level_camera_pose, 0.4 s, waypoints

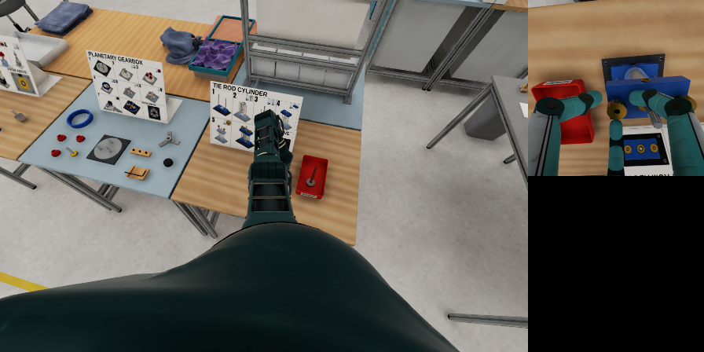R 55 763 449, 1 100 0, -65 1 76, 41, tips 0 -29 152, 25 14 152, -26 15 152. Base. Camera 1720, 0 87 50, 100 0 0
R514691362501600500435501576041t500500500i500500500m500500500 B500500500

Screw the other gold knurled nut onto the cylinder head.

R514691362500600500435501576036t500505500i495498500m504498500
